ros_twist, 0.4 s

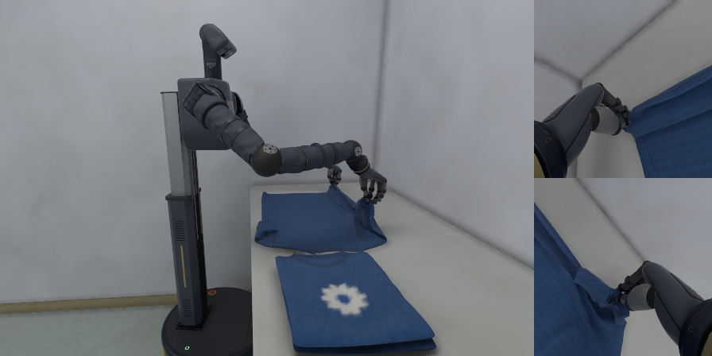R 661 -160 126, 4 2 -100, 87 48 5, 0, tips 15 39 125, 22 51 126, 1 50 126, -12 47 122, -28 49 109. L 604 336 53, 1 0 -100, -98 -21 -1, 0, tips 14 -37 125, 21 -50 126, 4 -51 126, -13 -47 122, -28 -49 109. Base. Camera 378 -1178 447, -9 97 -23, 100 9 -2

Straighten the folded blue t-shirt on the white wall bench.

right_twist: {linear: {x: -0.080, y: -0.011, z: -0.008}, angular: {x: 0.07, y: -0.14, z: 0.05}}
right_gripper: {position: 0.000}
right_thumb: {thumb_x: 0.000, thumb_y: 0.000, thumb_z: 0.000}
right_index: {index_x: 0.000, index_y: 0.000, index_z: 0.000}
right_middle: {middle_x: 0.000, middle_y: 0.000, middle_z: 0.000}
right_ring: {ring_x: 0.000, ring_y: 0.000, ring_z: 0.000}
right_little: {little_x: 0.000, little_y: 0.000, little_z: 0.000}
left_twist: {linear: {x: -0.034, y: -0.006, z: 0.002}, angular: {x: 0.02, y: -0.13, z: 0.00}}
left_gripper: {position: 0.000}
left_thumb: {thumb_x: 0.000, thumb_y: 0.000, thumb_z: 0.000}
left_index: {index_x: 0.000, index_y: 0.000, index_z: 0.000}
left_middle: {middle_x: 0.000, middle_y: 0.000, middle_z: 0.000}
left_ring: {ring_x: 0.000, ring_y: 0.000, ring_z: 0.000}
left_little: {little_x: 0.000, little_y: 0.000, little_z: 0.000}
cmd_vel: {linear: {x: 0.000, y: 0.000}, angular: {z: 0.000}}
